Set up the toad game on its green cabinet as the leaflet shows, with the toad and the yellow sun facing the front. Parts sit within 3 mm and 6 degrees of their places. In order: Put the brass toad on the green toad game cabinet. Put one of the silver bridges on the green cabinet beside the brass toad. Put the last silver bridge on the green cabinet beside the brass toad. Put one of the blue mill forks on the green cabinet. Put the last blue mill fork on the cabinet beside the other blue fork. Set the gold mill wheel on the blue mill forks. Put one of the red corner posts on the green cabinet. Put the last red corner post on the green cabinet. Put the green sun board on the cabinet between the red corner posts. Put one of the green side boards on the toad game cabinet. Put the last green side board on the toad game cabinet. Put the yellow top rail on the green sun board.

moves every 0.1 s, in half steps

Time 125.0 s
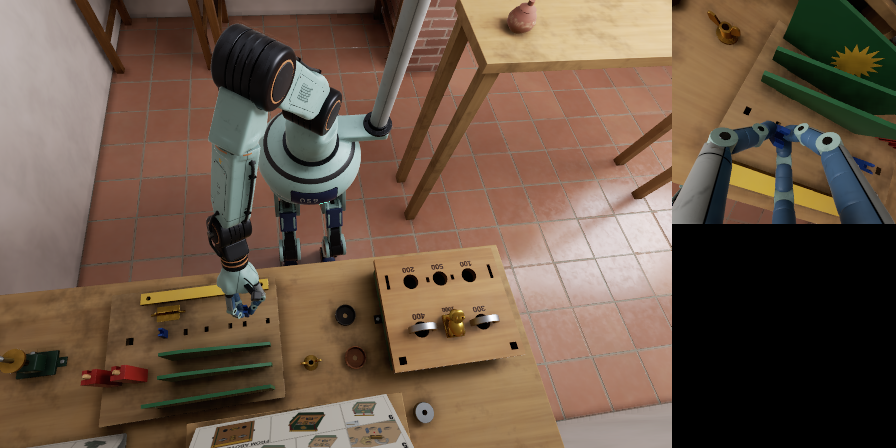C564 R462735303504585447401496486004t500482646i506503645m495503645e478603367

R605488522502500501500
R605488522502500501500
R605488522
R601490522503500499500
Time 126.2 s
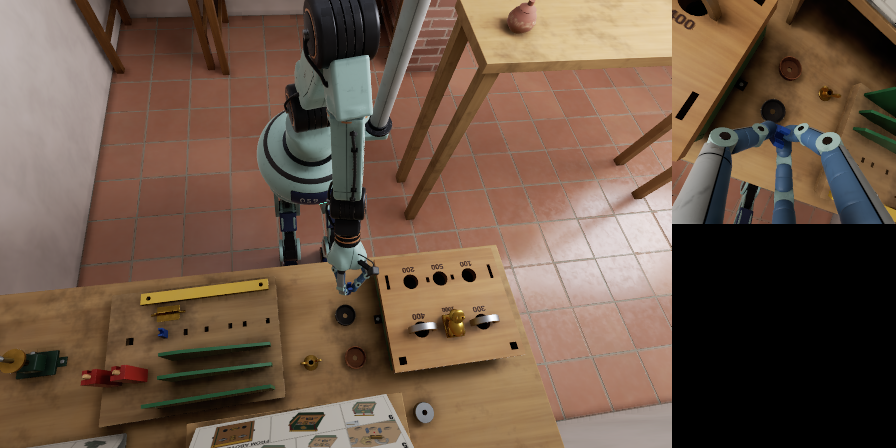C564 R525728317506585448401498485004t500482646i506503645m495503645e509595379

R592490517500500496500
R594490517500498496500
R596490518
R596490516
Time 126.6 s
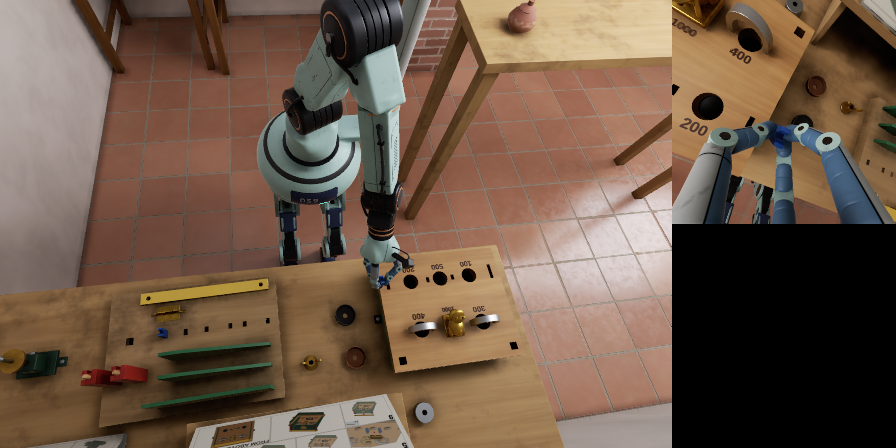C564 R546726321508585448401500485004t500482646i506503645m495503645e517595382

R598490519499500497500
R602490518
R602490518
R605490517503500499500
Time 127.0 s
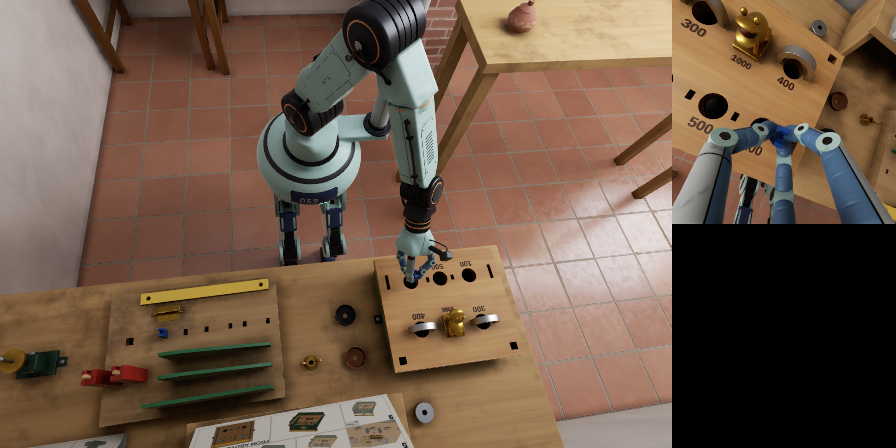C564 R565724324508584447401500485004t500482646i506503645m495503645e527597384

R605490517
R606492518504500501500
R605496517
R581514513504500501500
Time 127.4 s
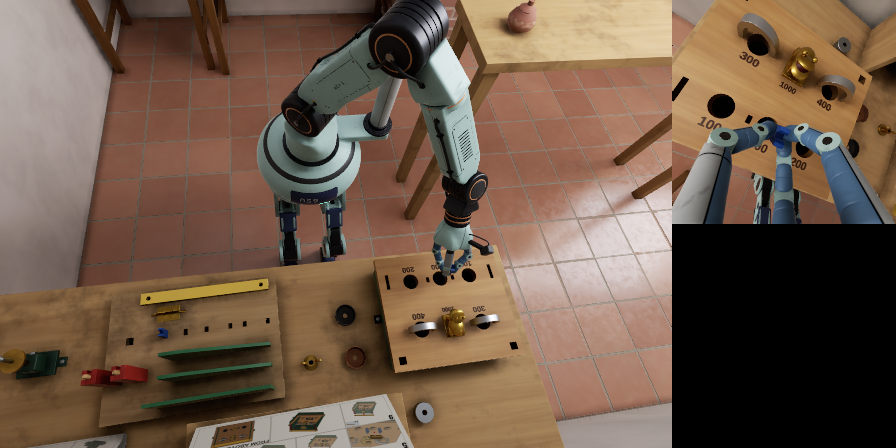C564 R590722329507586449401500486004t500482646i506503645m495503645e538601385

R552534509
R526540503
R506536500
R498520499501500498500
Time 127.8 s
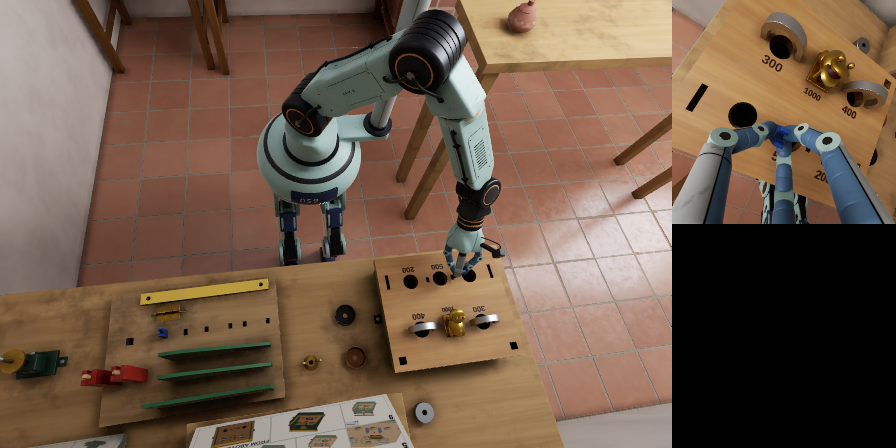C564 R598729330506586450401499486004t500482646i506503645m495503645e546607383

hold
hold
R500500500
R500504500501502498500
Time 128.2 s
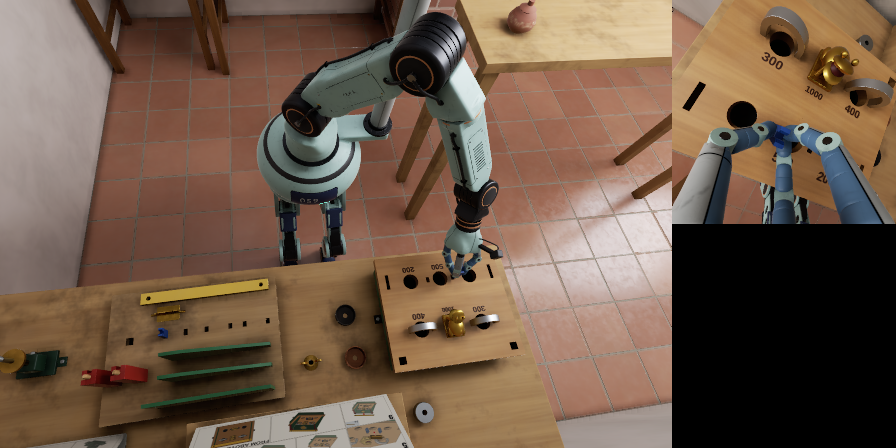C564 R597731330507587450401500486004t500482646i506503645m495503645e546607383

R500506500
R498508499
R498510499
R500510500
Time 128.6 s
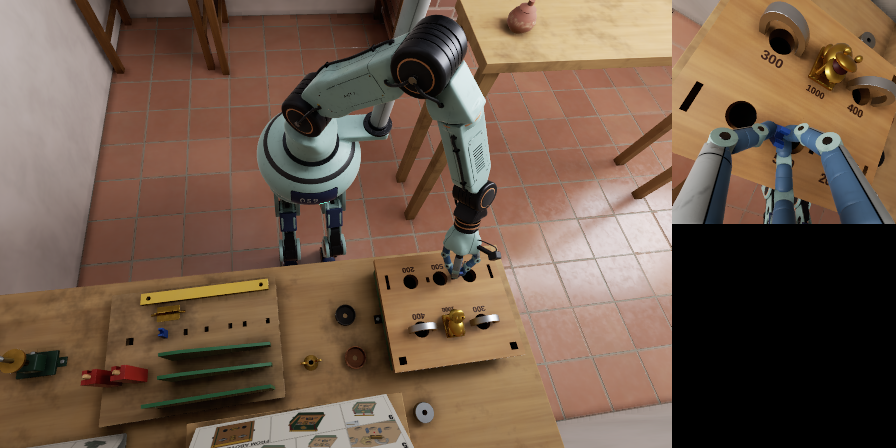C564 R597732330507587451401501487004t500482646i506503645m495503645e547608382

R500508500
R500508500
R500510500
R500510500
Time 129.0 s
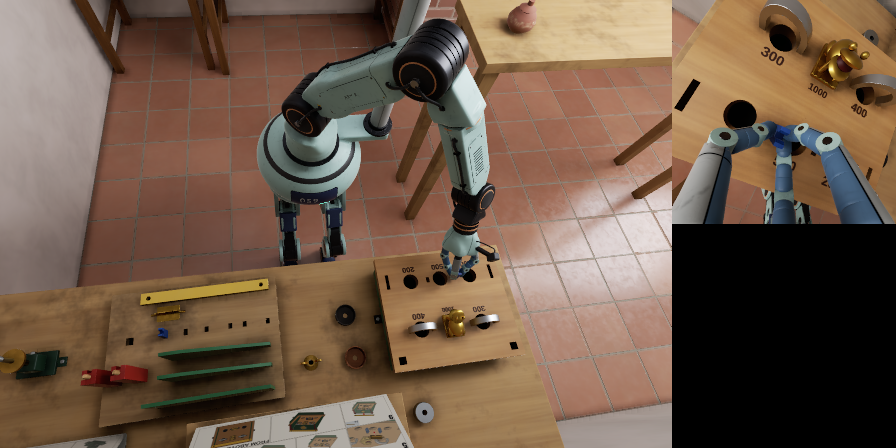C564 R597734330507587451401501487004t500482646i506503645m495503645e548609381

R500510500
R500510500
R500508500
R500504500
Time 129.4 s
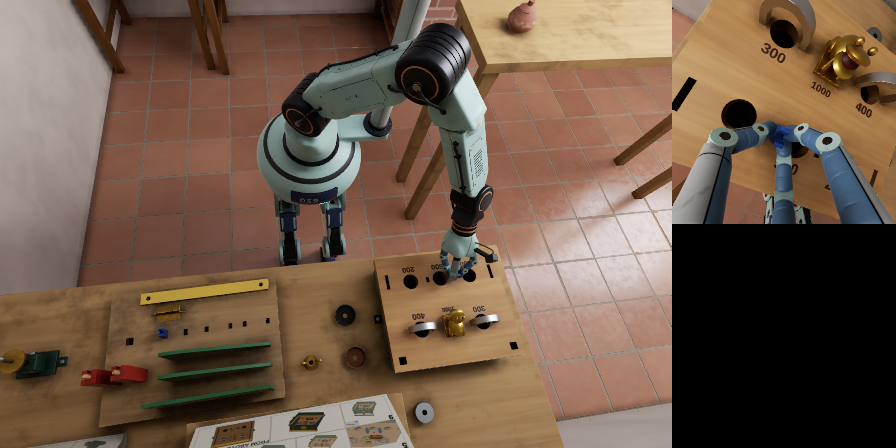C564 R597736330507587451401501487004t500482646i506503645m495503645e549610381

hold
hold
Rt500495498i504503501m495503501
hold
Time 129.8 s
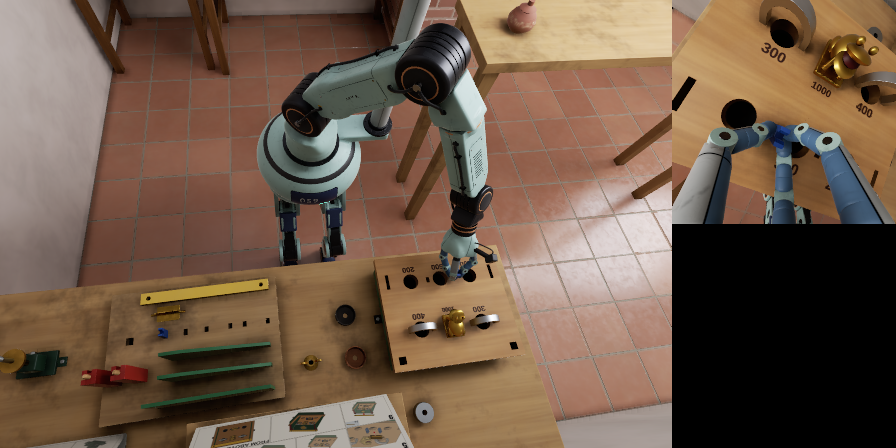C564 R597737330507587451401501487004t500482646i506503645m495503645e549610381

Rt500495498
Rt500493499
Rt500490502
hold
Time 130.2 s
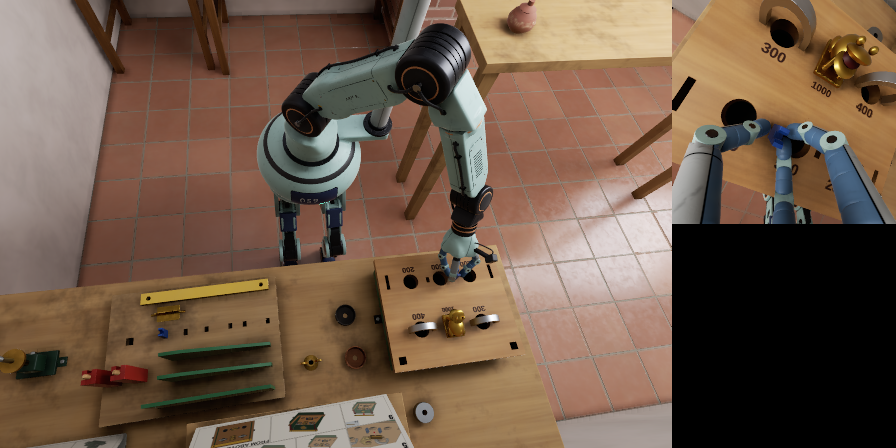C564 R597737330507587451401501487017t500473644i510506646m490506646e549610381

hold
Rt500499501
Rt500500501
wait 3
R495488507
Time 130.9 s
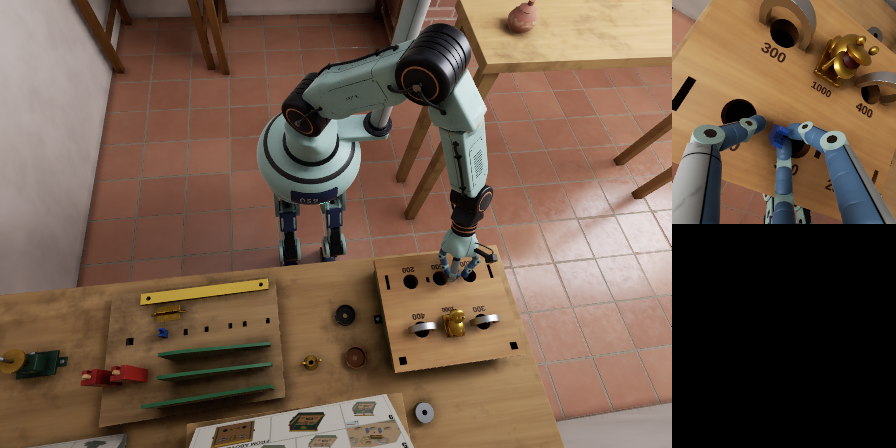C564 R597737330507587451401501487021t500468647i510506646m490506646e549610381

R493474514
R490460522
R485456524500502500500
R453464511498502499500
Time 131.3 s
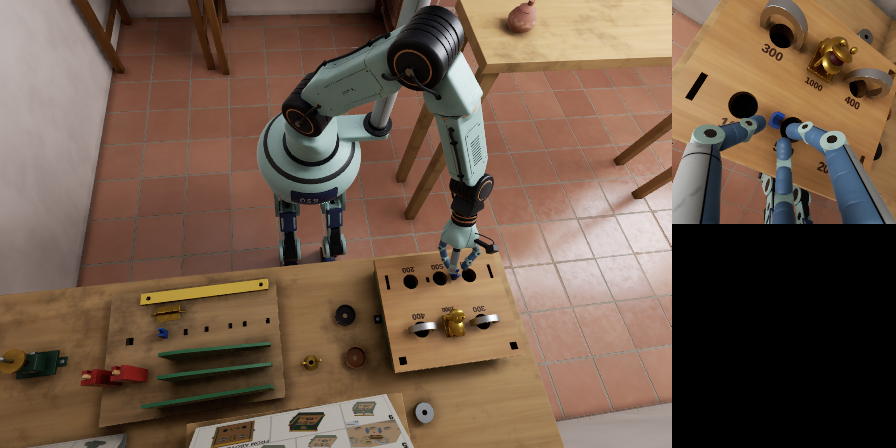C564 R595729334507587450401501487021t500468647i510506646m490506646e544605385

R419480496498500499500
R397494484498498499500
R393504478
R392510475
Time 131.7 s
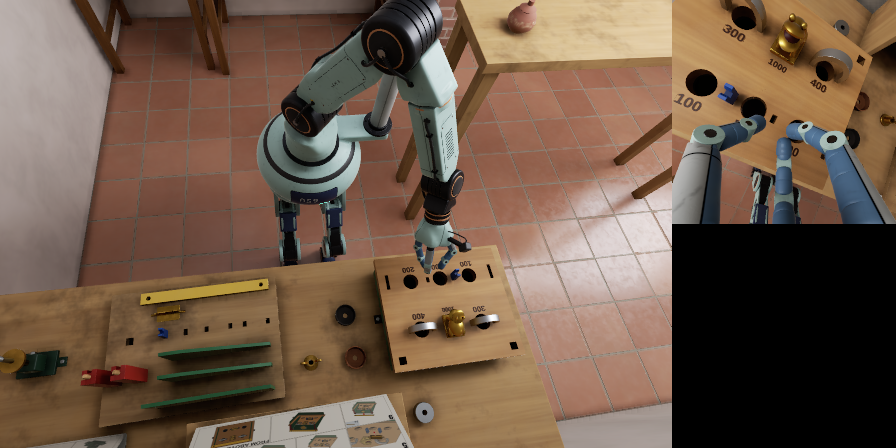C564 R575727331509586449401502486021t500468647i510506646m490506646e532598385

R394510474
R395510472502500501500
R397510473
R397508473501500503500
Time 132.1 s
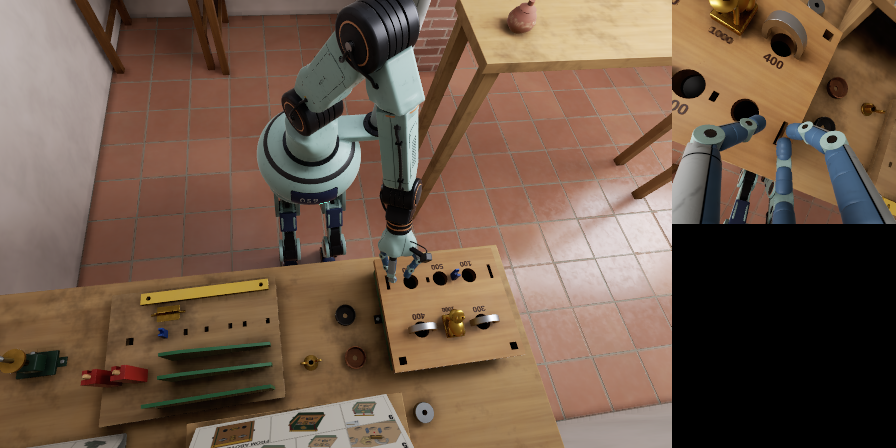C564 R552729325509586450401502486021t500468647i510506646m490506646e521596381

R398508475
R398508475500502504500
R400508476500502504500
R401508479500502504500
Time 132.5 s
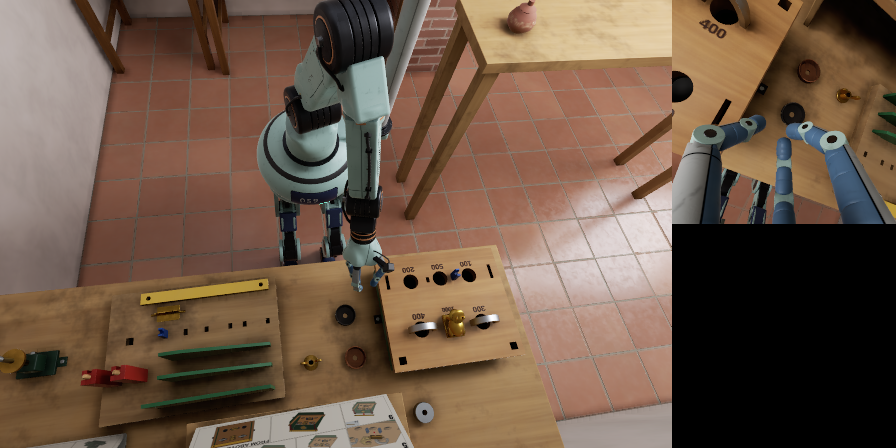C564 R530731320507587451401500486021t500468647i510506646m490506646e512596378

R401508479
R403506479500500504500
R401506481500500504500
R402506481499502504500
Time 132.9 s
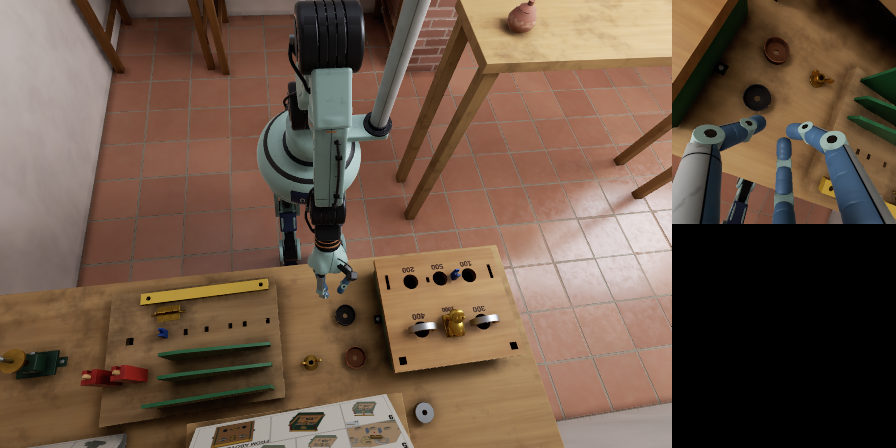C564 R512732316505587451401499487021t500468647i510506646m490506646e502596375

R400508482499502504500
R398508482499500504500
R397506484499500504500
R397506484497500503500
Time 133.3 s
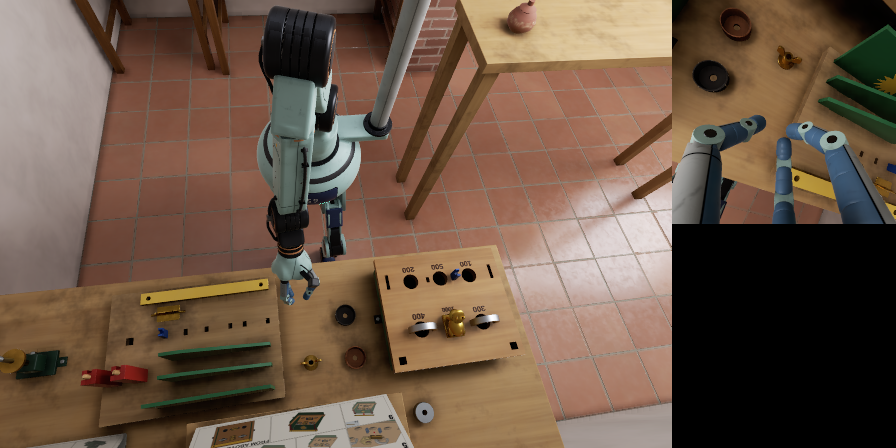C564 R487734311504587450401497487021t500468647i510506646m490506646e492598371

R395506483
R393506484497500501500
R390506485497500501500
R393508484497500501500
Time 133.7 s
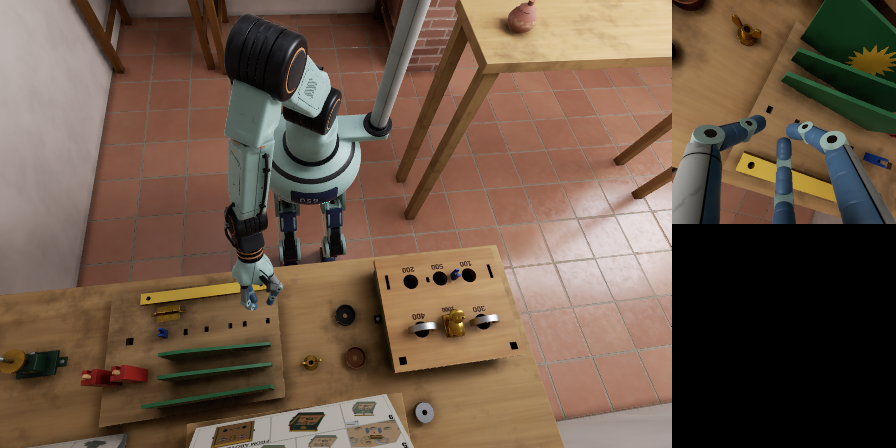C564 R464735307504586449401497487021t500468647i510506646m490506646e479602369

R393508484497500501500
R394508482496498499500
R394508482
R391508483498498499500
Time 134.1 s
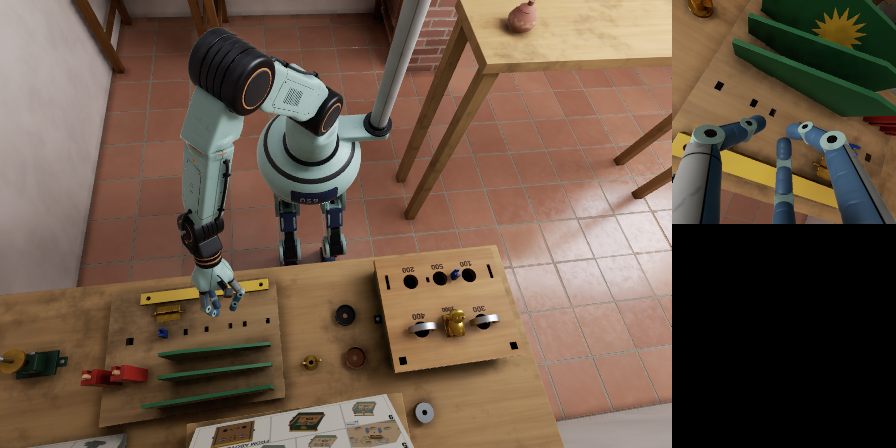C564 R441737303505585447401498486021t500468647i510506646m490506646e465608367

R392508482498498499500
R394506480499498497500
R394508480
R393514478503500499500
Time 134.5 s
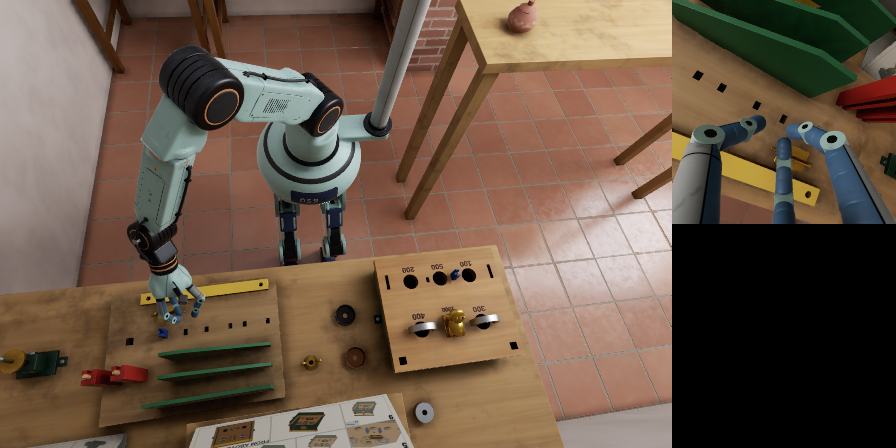C564 R417739299508585447401499484021t500468647i510506646m490506646e452617366

R405522476504500500500
R436536470
R472548466
R496544471499500502500
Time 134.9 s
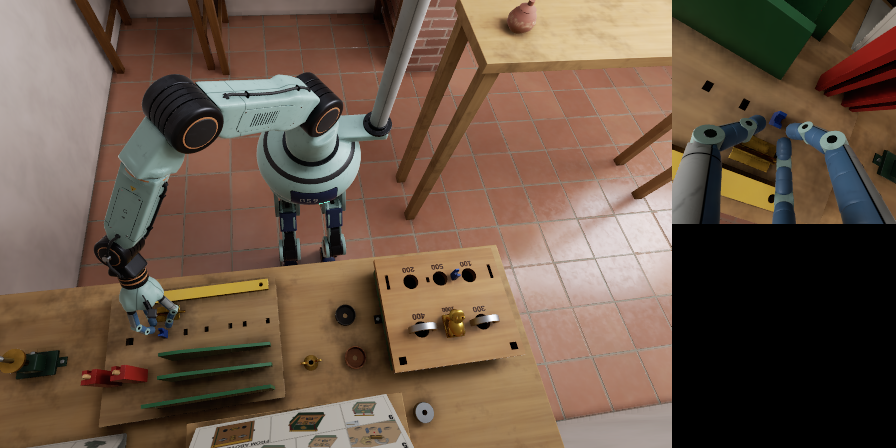C564 R403746293509586449401501484021t500468647i510506646m490506646e443629362

R504534478
R503518491
R501506496
hold
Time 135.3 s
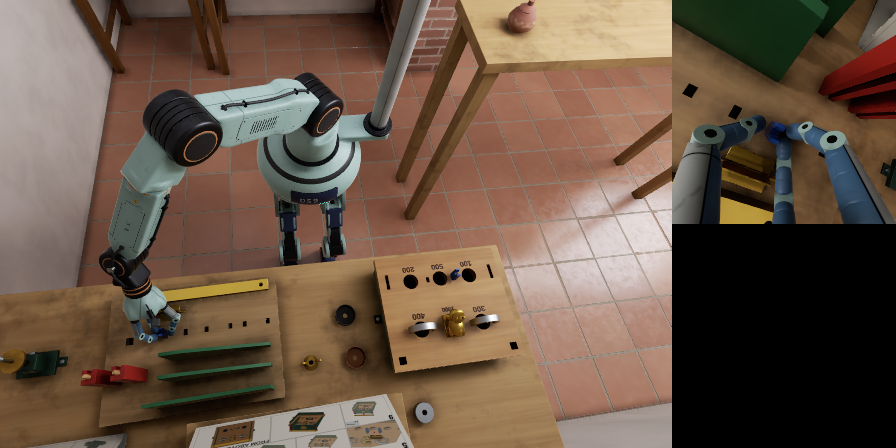C564 R404751290508586449401500484021t500468647i510506646m490506646e442633359

hold
R504500501t500506500
R506500502t500512500
R506500502500498500500t500512500
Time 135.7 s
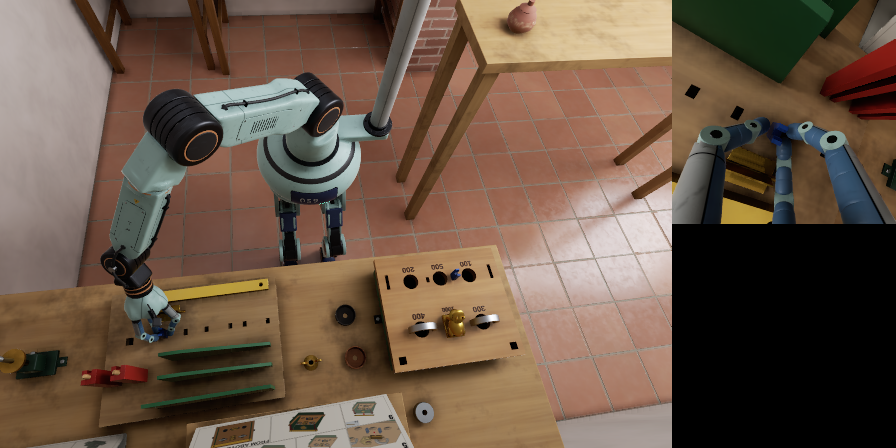C564 R404751290508586449401500484016t500476647i510506646m490506646e442632359

R504500500t500512500
Rt500505500i499499500m501499500
Rt500504498i493495497m507496497
Rt500507495i486491492m514492492
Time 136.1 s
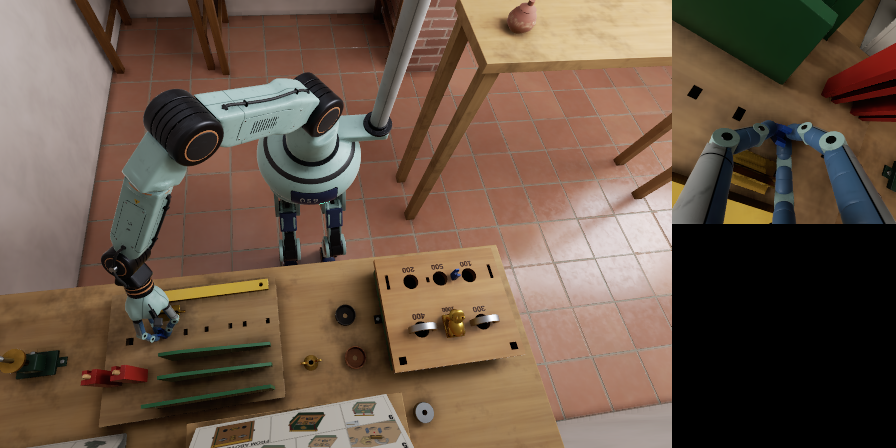C564 R405751290509586449401500483008t500482647i507505646m492505646e442632359

Rt500512493i482489489m517490489
Ri486491490m515491490
Ri485491490
hold
hold
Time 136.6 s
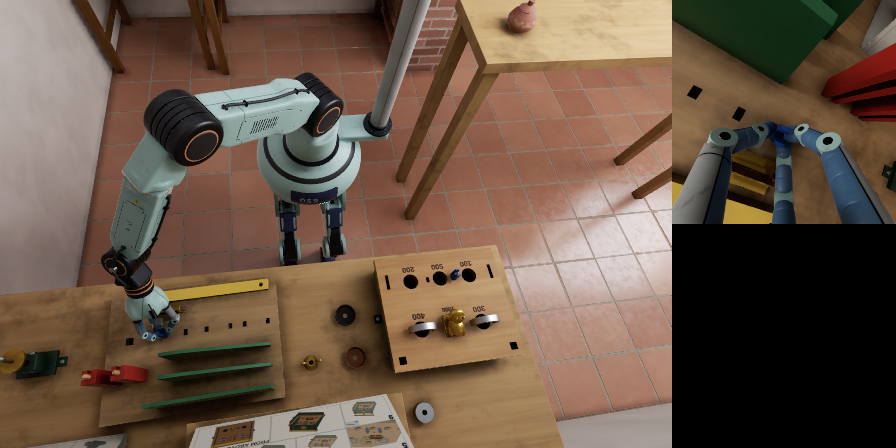C564 R405751290509586449401500483004t500482646i505503645m494503644e442632359

R500486500
R502470501
R508456503
R519454505
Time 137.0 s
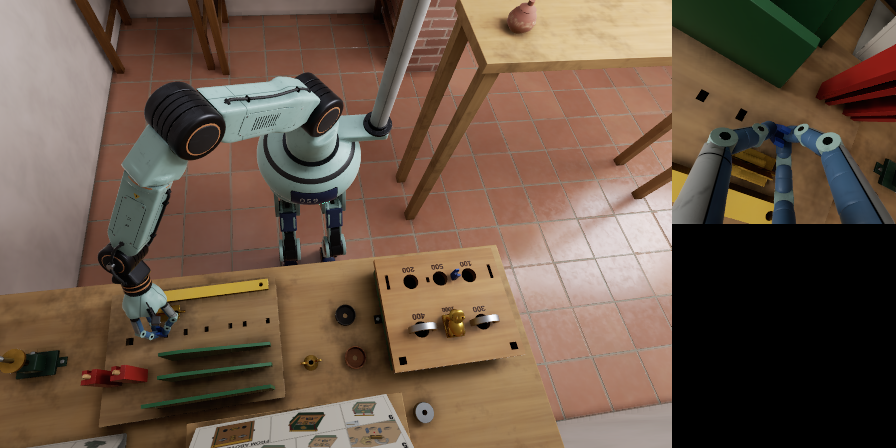C564 R406746290508586449401500483004t500482646i505503645m494503644e444628361

R552462510497500501500
R583470518
R599480521497502501500
R604486523497502501500
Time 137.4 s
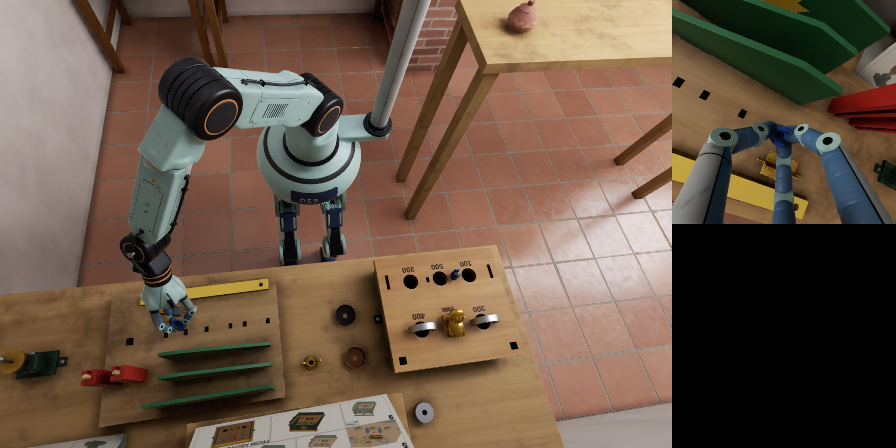C564 R421739294507585447401498484004t500482646i505503645m494503644e454617363

R606488524
R604488523499500502500
R605488522501502503500
R605488522
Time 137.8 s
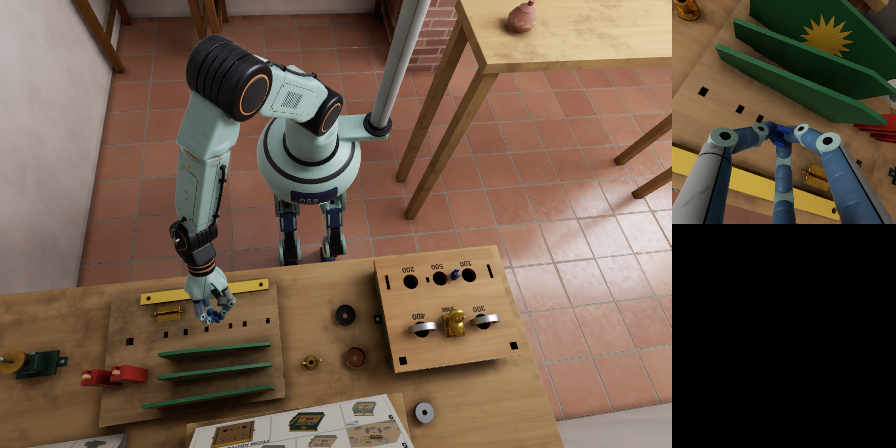C564 R444736299504584446401496485004t500482646i505503645m494503644e468608365

R606488520502500501500
R606488520502500501500
R608488520
R605490522502502501500
